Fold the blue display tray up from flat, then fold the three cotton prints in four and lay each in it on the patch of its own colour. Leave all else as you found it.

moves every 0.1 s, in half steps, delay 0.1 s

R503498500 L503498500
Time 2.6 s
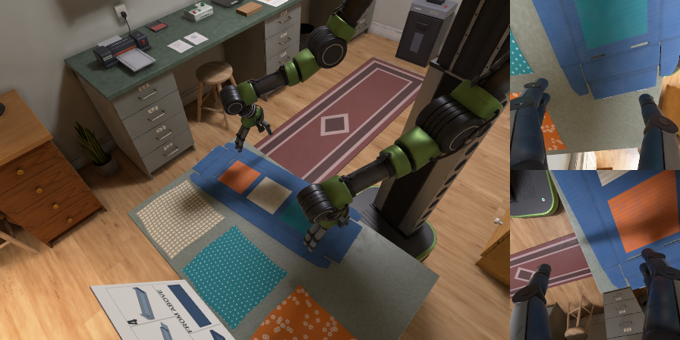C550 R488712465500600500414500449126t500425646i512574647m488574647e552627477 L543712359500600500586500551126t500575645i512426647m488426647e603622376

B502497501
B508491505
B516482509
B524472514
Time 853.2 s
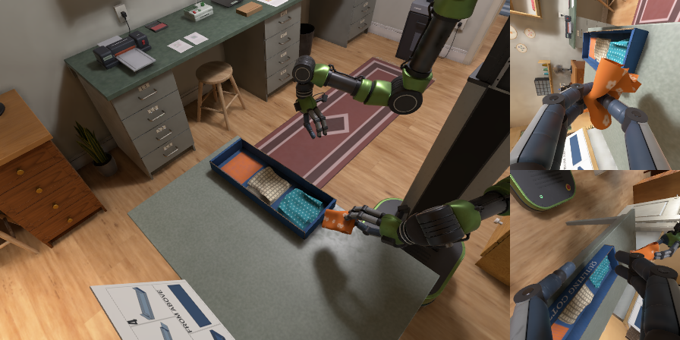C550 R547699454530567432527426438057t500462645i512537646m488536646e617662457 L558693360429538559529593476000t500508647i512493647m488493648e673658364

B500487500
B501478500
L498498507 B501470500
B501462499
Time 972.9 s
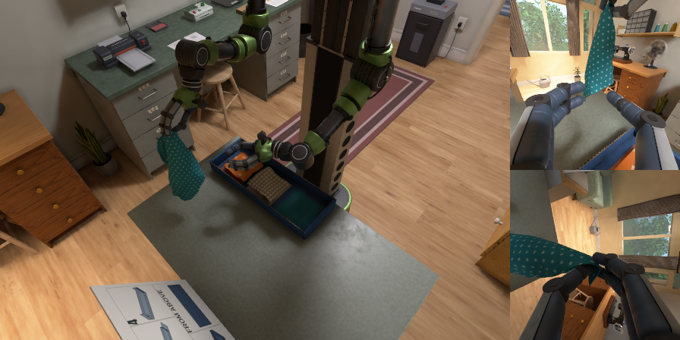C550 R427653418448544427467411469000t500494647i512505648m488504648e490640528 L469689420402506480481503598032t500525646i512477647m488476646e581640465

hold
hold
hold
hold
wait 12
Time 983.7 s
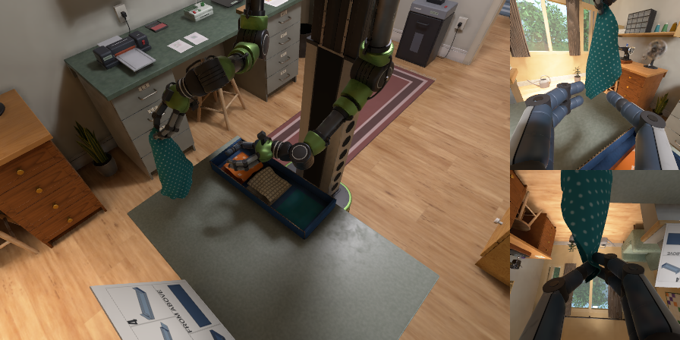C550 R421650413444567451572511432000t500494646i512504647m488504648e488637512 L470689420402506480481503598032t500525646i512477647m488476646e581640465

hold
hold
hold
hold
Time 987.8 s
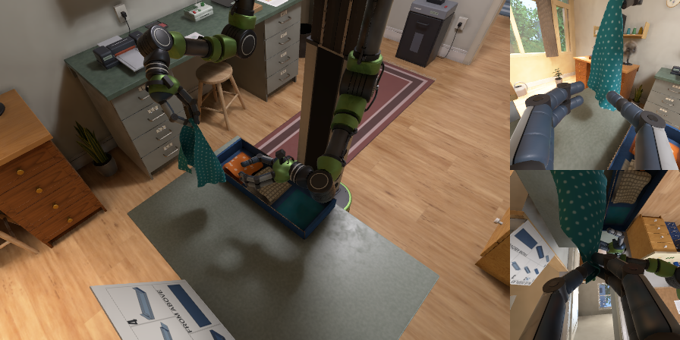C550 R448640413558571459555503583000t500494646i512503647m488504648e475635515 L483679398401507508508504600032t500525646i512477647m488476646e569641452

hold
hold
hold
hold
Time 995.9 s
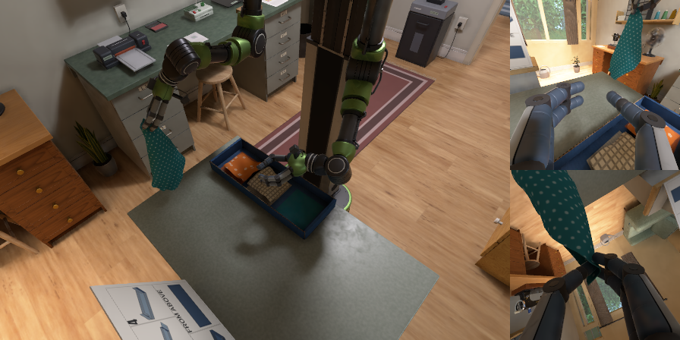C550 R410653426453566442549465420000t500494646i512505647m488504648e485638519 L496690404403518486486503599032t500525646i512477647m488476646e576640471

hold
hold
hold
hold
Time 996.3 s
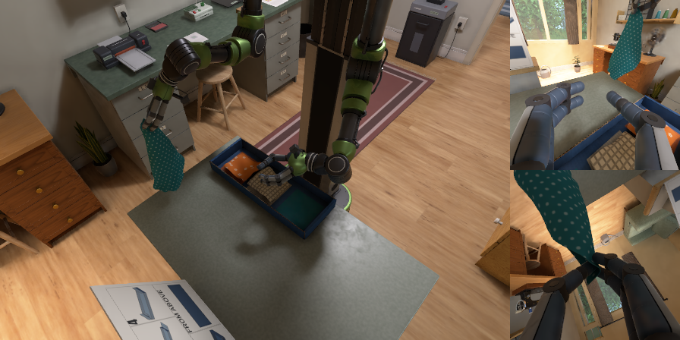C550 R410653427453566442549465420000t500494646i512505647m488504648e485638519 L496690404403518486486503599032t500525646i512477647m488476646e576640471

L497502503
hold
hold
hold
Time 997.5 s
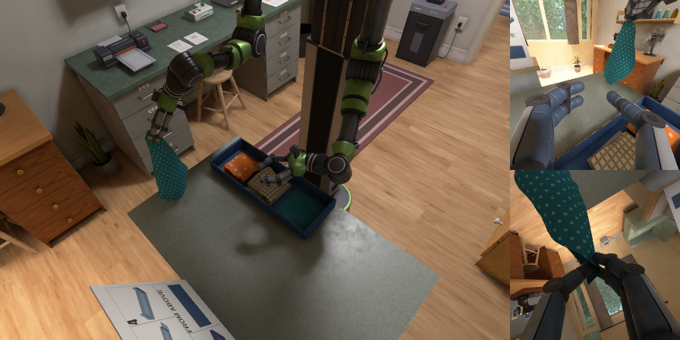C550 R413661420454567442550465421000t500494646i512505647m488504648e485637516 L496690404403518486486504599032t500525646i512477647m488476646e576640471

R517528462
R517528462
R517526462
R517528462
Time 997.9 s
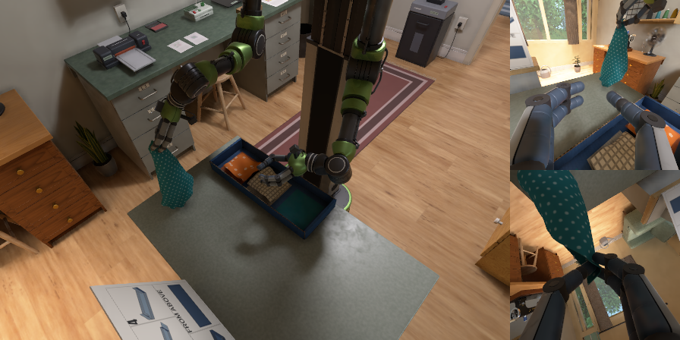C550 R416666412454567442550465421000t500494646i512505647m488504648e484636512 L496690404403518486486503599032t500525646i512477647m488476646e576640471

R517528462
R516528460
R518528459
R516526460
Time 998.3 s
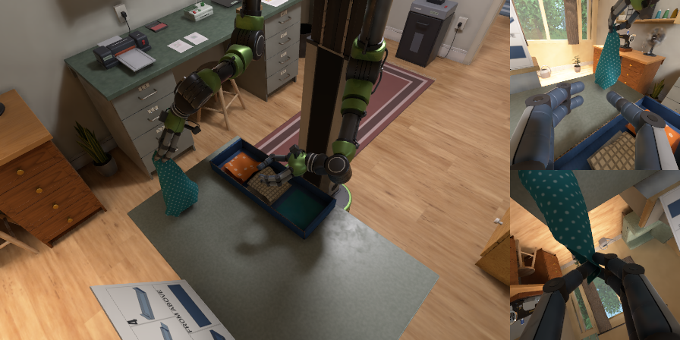C550 R419670405454567442550465420000t500494646i512505647m488504648e484635508 L496690404403518486486503599032t500525646i512477647m488476646e576640471

R517526462
R517528462
R517528462
R517530462
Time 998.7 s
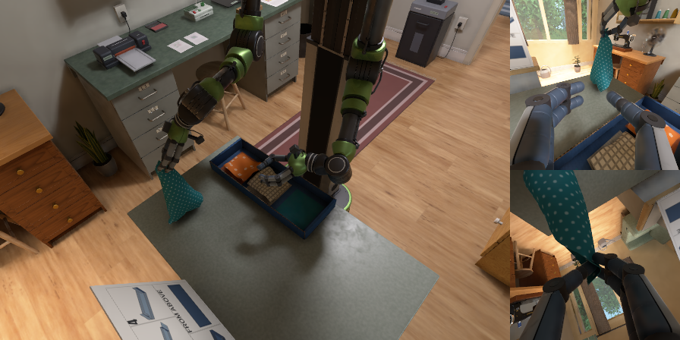C550 R422674399454567442550465420000t500494646i512505647m488504648e483632502 L496690404403518486486503599032t500525646i512477647m488476646e576640471

R516530463
R517532464
R517532464
R517530467
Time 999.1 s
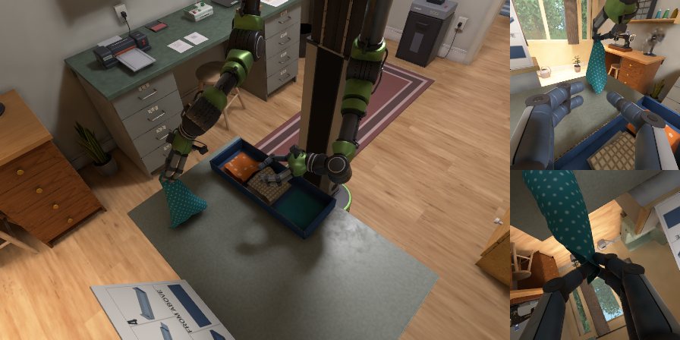C550 R424679392454567442550465421000t500494646i512505647m488504648e483630496 L496690404403518486486503599032t500525646i512477647m488476646e576640471

R510522478
R507512489
hold
hold
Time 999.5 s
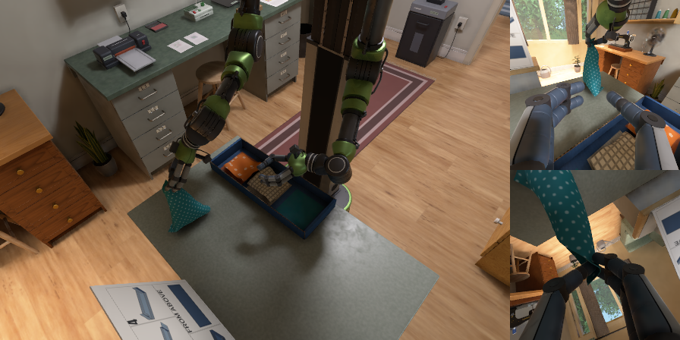C550 R426682388454567442550465421000t500494646i512505647m488504648e483628493 L496690404403518486486503599032t500525646i512477647m488476646e576640471

hold
hold
hold
hold
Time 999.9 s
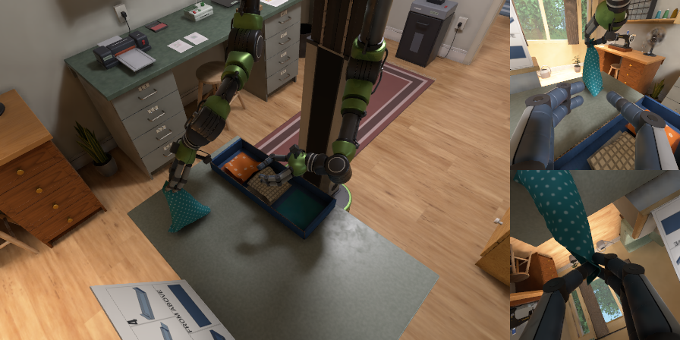C550 R426682388454567442550465421000t500494646i512505647m488504648e483628493 L496690404403518486486504599032t500525646i512477647m488476646e576640471

R500500506
hold
hold
hold
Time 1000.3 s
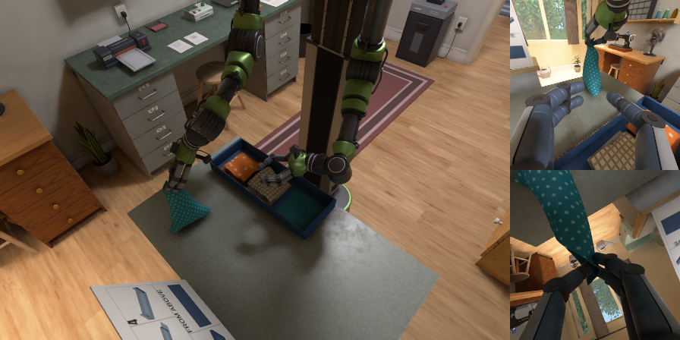C550 R426682388454567442550465421000t500494646i512505647m488504648e483628493 L496690404403518486486503599032t500525646i512477647m488476646e576640471

hold
hold
hold
hold
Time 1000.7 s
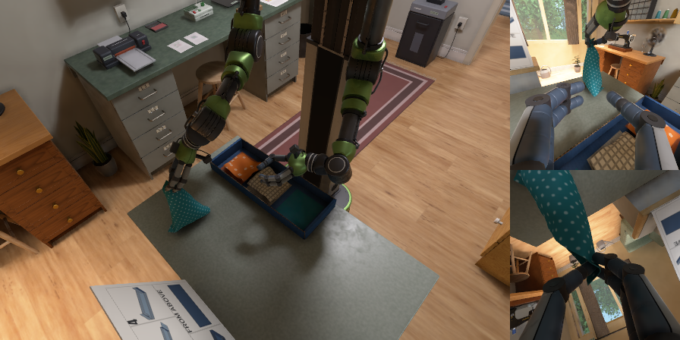C550 R426682388454567442550465421000t500494646i512505647m488504648e483628493 L496690404403518486486503599032t500525646i512477647m488476646e576640471

hold
hold
hold
hold
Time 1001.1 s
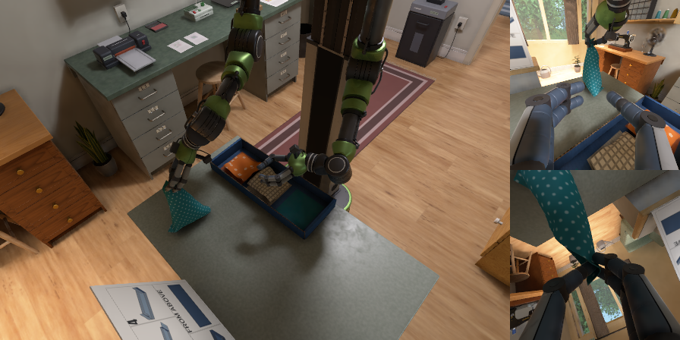C550 R426682388454567442550465421000t500494646i512505647m488504648e483628493 L496690404403518486486503599032t500525646i512477647m488476646e576640471

hold
hold
hold
hold
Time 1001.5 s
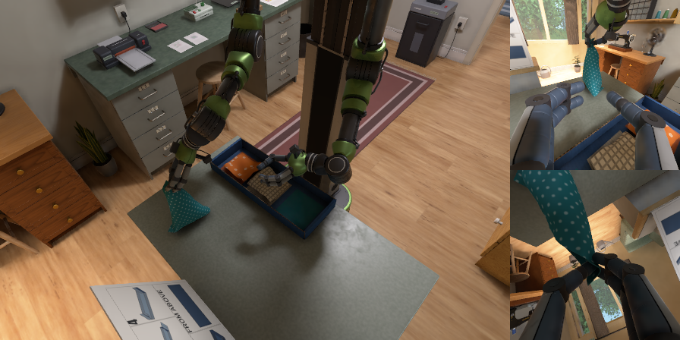C550 R426682388454567442550465421000t500494646i512505647m488504648e483628493 L496690404403518486486503599032t500525646i512477647m488476646e576640471

hold
hold
hold
hold
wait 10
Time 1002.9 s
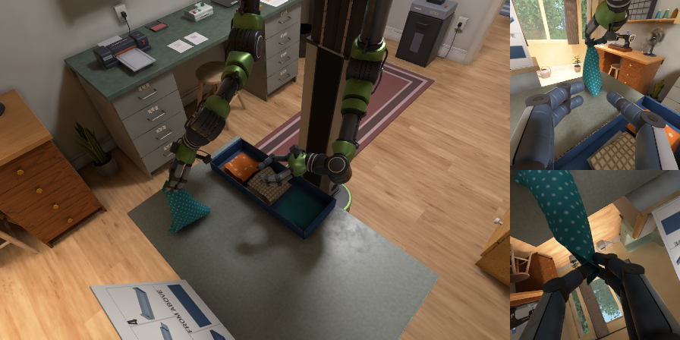C550 R426682388454567442550465421000t500494646i512505647m488504648e483628493 L496690404403518486486503599032t500525646i512477647m488476646e576640471

hold
hold
hold
hold
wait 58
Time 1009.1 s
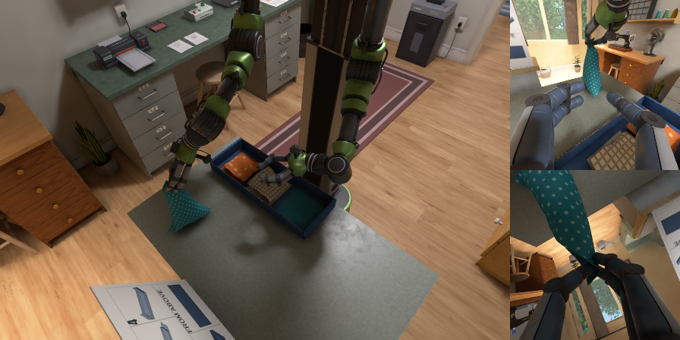C550 R426682388454567442550465421000t500494646i512505647m488504648e483628493 L496690404403518486486503599032t500525646i512477647m488476646e576640471

hold
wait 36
R503482510496506495500
R507462515492512491500
R510444518488518486500
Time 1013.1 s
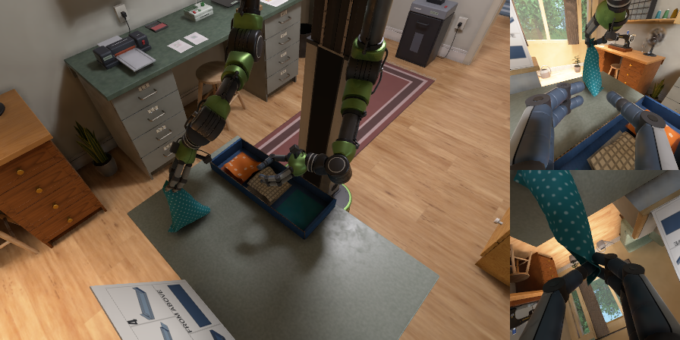C550 R427681389454567442548464420000t500494646i512505647m488504648e483628494 L496690404403518486486503599032t500525646i512477647m488476646e576640471

R511438519487520485500
R510436521487520485500
R510438521489520483500
R510438521489520483500
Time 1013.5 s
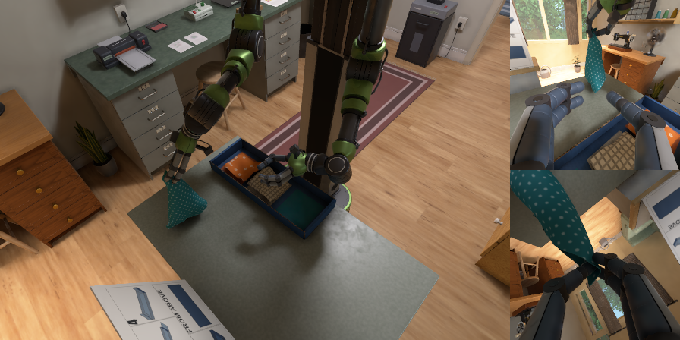C550 R428671391453567442536455419000t500494646i512505647m488504648e484630496 L496690404403518486486504599032t500525646i512477647m488476646e576640471

R511440519487520485500
R513452518486522483500
R517464517483524480500
R519474516482528479500
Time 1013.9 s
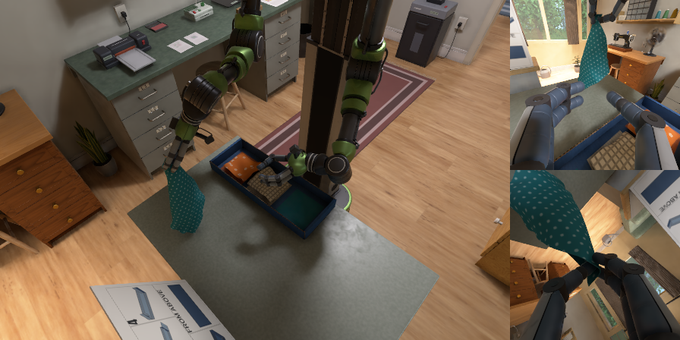C550 R430662394452567443523446419000t500494646i512505647m488504648e484630497 L496690404403518486486503599032t500525646i512477647m488476646e576640471

R521478516481528477500
R523480515481528477500
R523482515479528476500
R521482516479530476500
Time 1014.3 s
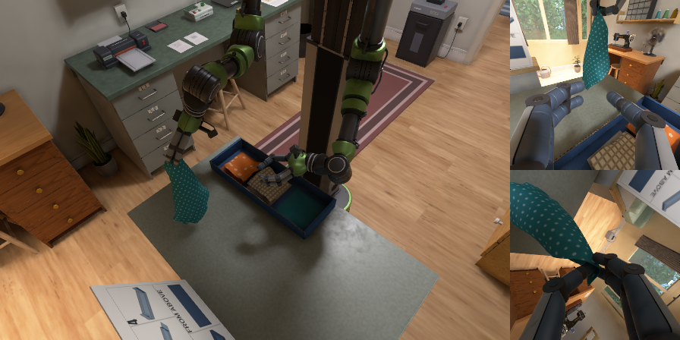C550 R434658395452566443503436423000t500494646i512505647m488504648e484631499 L496690404403518486486503599032t500525646i512477647m488476646e576640471

R521482516482530476500
R523480517482530476500
R521480516481528477500
R521482516479528476500
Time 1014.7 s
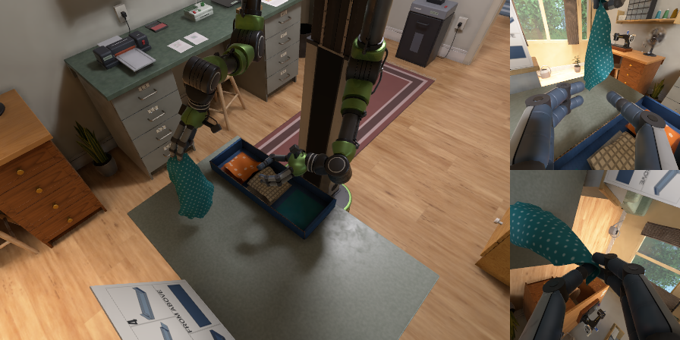C550 R438655397451567444482429431000t500494646i512505647m488503648e484632500 L496690404403518486486503599032t500525646i512477647m488476646e576640471

R521482516479528476500
R521488516481528477500
R522492513482530476500
R520498512482530476500
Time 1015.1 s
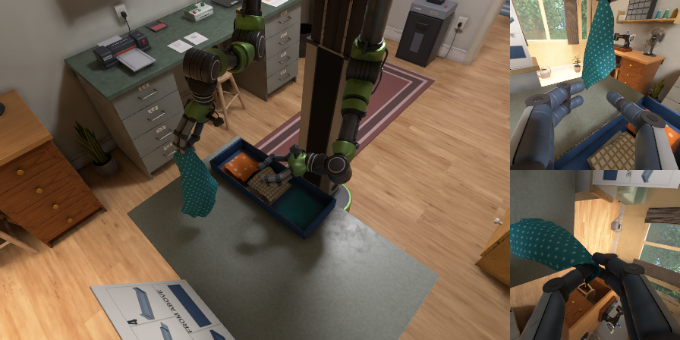C550 R442652399450567444463426444000t500494646i512505647m488503648e485633502 L496690404403518486486503599032t500525646i512477647m488476646e576640471

R520500512482530476500
R519502513482530476500
R519504513482530476500
R519504513482530476500
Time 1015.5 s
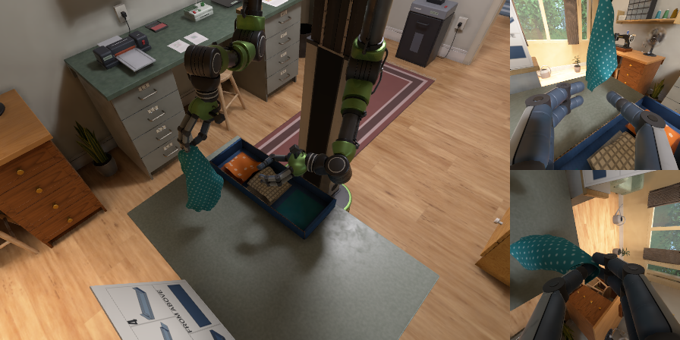C550 R445652401450568446445427459000t500494646i512505647m488503648e486634505 L496690404403518486486503599032t500525646i512477647m488476646e576640471

R520504512481530477500
R520504512481530477500
R520504512482528476500
R519504513482528476500
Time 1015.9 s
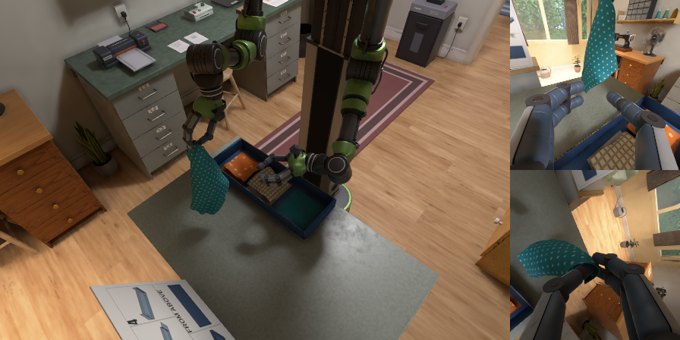C550 R448652402450569448431432477000t500494646i512505647m488503648e487635508 L496690404403518486486504599032t500525646i512477647m488476646e576640471

R519504513482530476500
R519504513482530476500
R518504511482528479500
R513502510487520485500
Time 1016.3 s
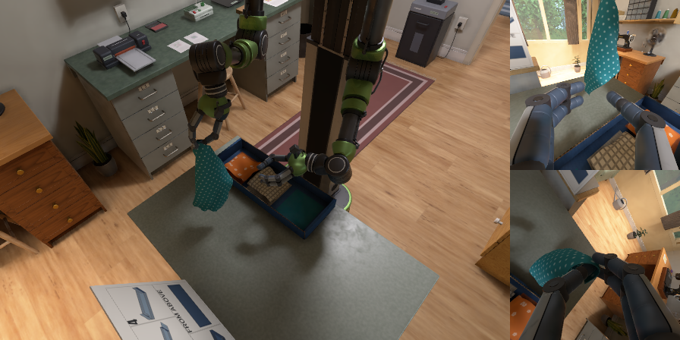C550 R452652403450570449420440495000t500494646i512505647m488503648e488637512 L496690404403518486486503599032t500525646i512477647m488476646e576640471

hold
hold
hold
hold
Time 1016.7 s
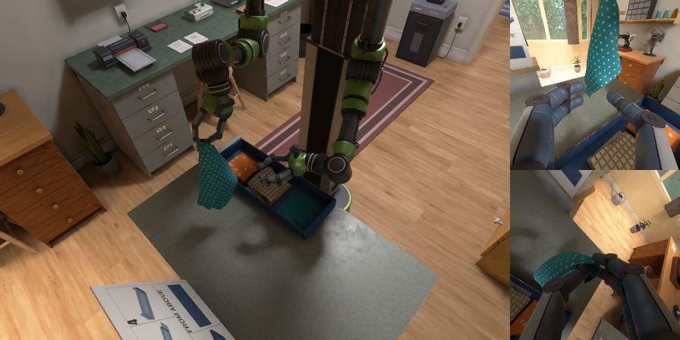C550 R453652404450571450417444503000t500494646i512505647m488503648e488637513 L496690404403518486486504599032t500525646i512477647m488476646e576640471

hold
hold
hold
hold
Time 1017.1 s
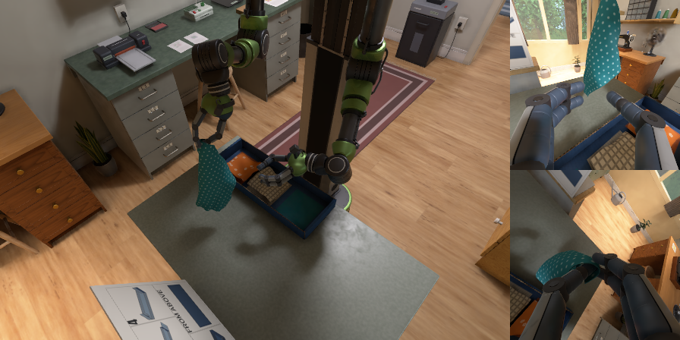C550 R453652404450571449417444503000t500494646i512505647m488503648e488637513 L496690404403518486486503599032t500525646i512477647m488476646e576640471

hold
hold
hold
hold
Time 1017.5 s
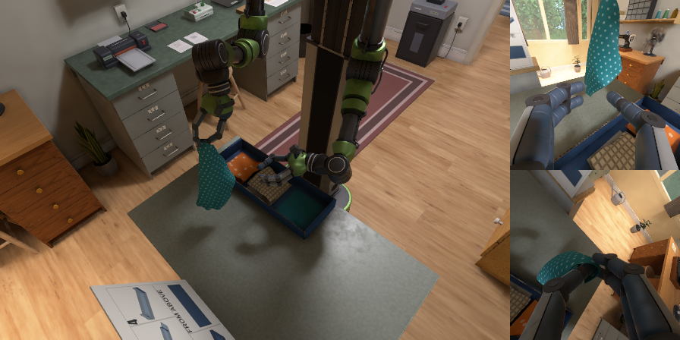C550 R453652404450571449417444503000t500494646i512505647m488503648e488637513 L496690404403518486486503599032t500525646i512477647m488476646e576640471

hold
hold
hold
hold
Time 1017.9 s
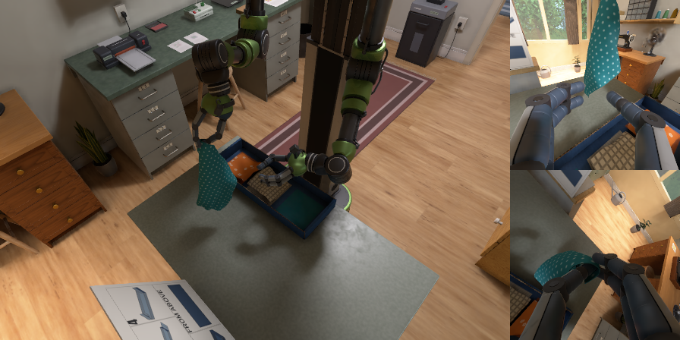C550 R453652404450571449417444503000t500494646i512505647m488503648e488637513 L496690404403518486486503599032t500525646i512477647m488476646e576640471

hold
hold
hold
hold
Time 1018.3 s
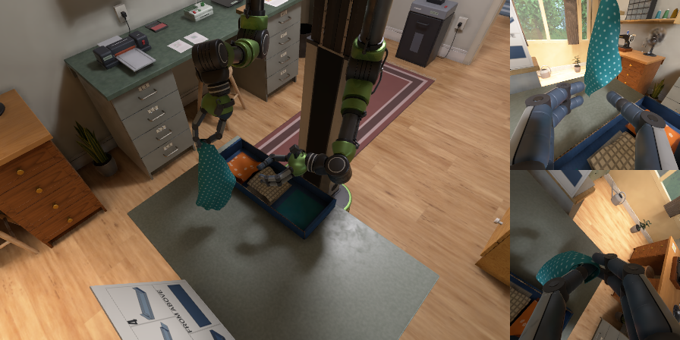C550 R453652404450571449417444503000t500494646i512505647m488503648e488637513 L496690404403518486486503599032t500525646i512477647m488476646e576640471

hold
hold
hold
hold
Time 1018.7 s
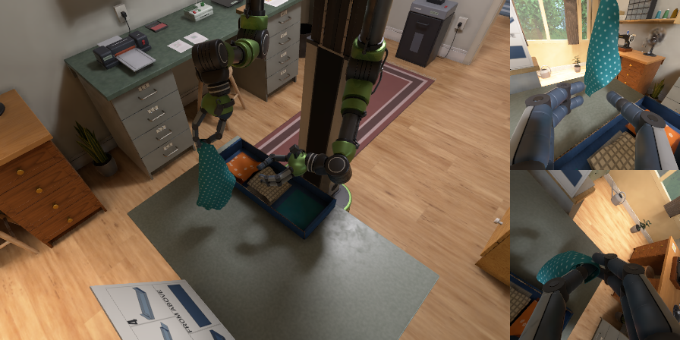C550 R453652404450571449417444503000t500494646i512505647m488503648e488637513 L496690404403518486486503599032t500525646i512477647m488476646e576640471

hold
hold
hold
hold
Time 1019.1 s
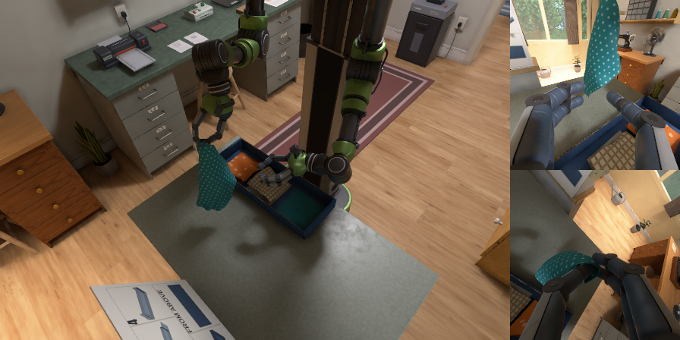C550 R453652404450571449417444503000t500494646i512505647m488503648e488637513 L496690404403518486486503599032t500525646i512477647m488476646e576640471

hold
hold
hold
hold
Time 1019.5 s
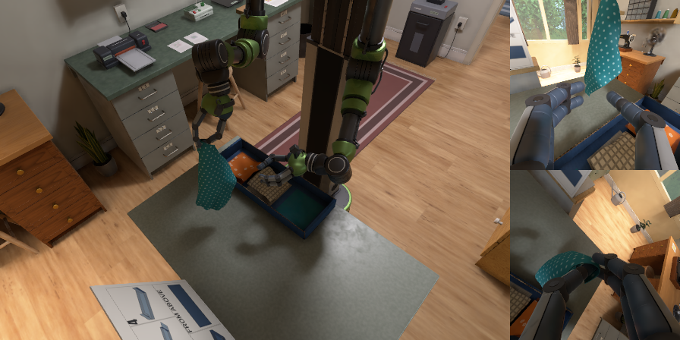C550 R453652404450571449417444503000t500494646i512505647m488503648e488637513 L496690404403518486486503599032t500525646i512477647m488476646e576640471

R488516502
R477528501
R469540500
R464542501
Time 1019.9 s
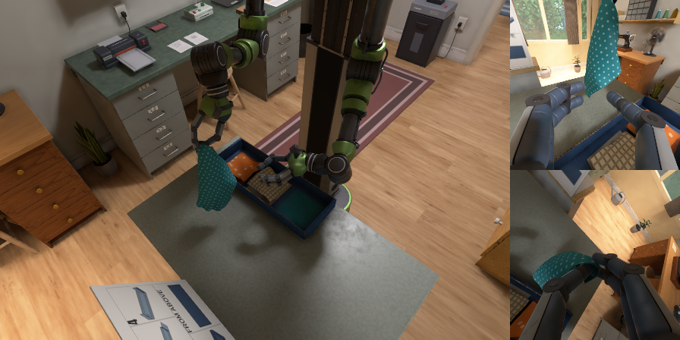C550 R451656404450571450417444503000t500494646i512505647m488503648e488637513 L496690404403518486486503599032t500525646i512477647m488476646e576640471

R462540501500502500500
R457534502
R456530501
R453528503
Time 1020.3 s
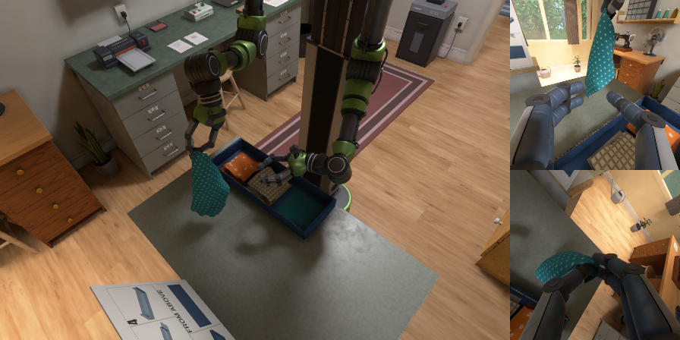C550 R444661403450571450417444504000t500494646i512505647m488503648e486637513 L496690404403518486486504599032t500525646i512477647m488476646e576640471

R452528502
R452528502
R452528502
R452528502
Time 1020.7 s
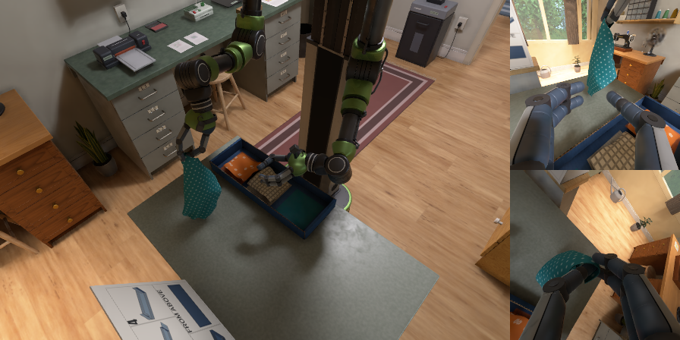C550 R436666403450571450417444504000t500494646i512505647m488503648e484636512 L496690404403518486486503599032t500525646i512477647m488476646e576640471

R452528502
R452528502
R452528502
R453528500
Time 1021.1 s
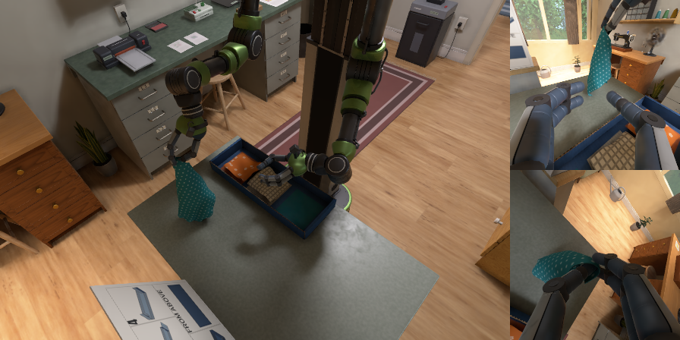C550 R429670402450571450417444504000t500494646i512505647m488503648e481635510 L496690404403518486486503599032t500525646i512477647m488476646e576640471

R454530502
R454530502
R453530503
R453530503
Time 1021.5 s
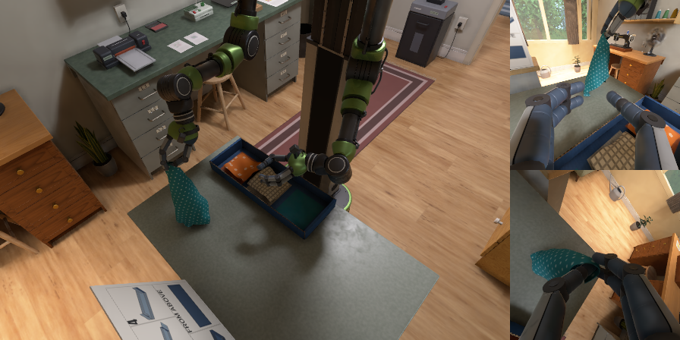C550 R422674402450571450417444504000t500494646i512505647m488503648e478634508 L496690404403518486486503599032t500525646i512477647m488476646e576640471

R454530502
R457530502
R469522503
hold
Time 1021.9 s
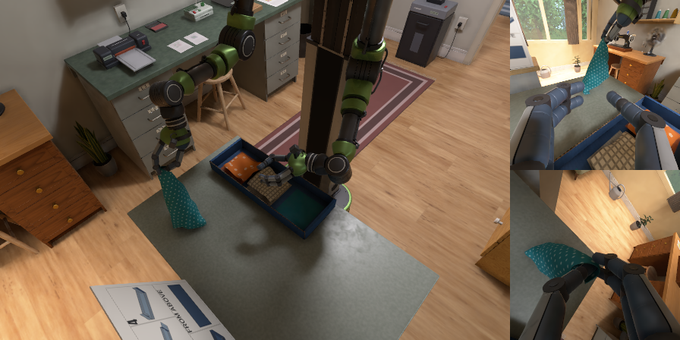C550 R415679402450571450417444504000t500494646i512505647m488503648e474632506 L496690404403518486486503599032t500525646i512477647m488476646e576640471

hold
hold
hold
hold
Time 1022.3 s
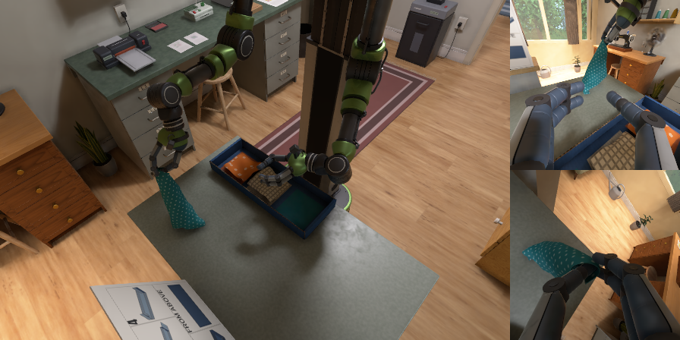C550 R415679402450571450417444504000t500494646i512505647m488503648e474632506 L496690404403518486486504599032t500525646i512477647m488476646e576640471

hold
hold
hold
hold
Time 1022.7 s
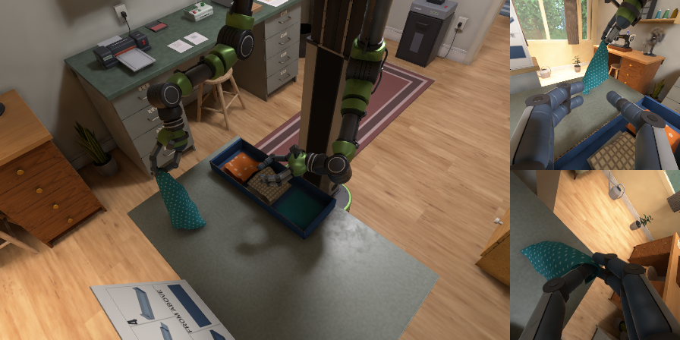C550 R415679402450571450417444504000t500494646i512505647m488503648e474632506 L496690404403518486486503599032t500525646i512477647m488476646e576640471

hold
hold
hold
hold
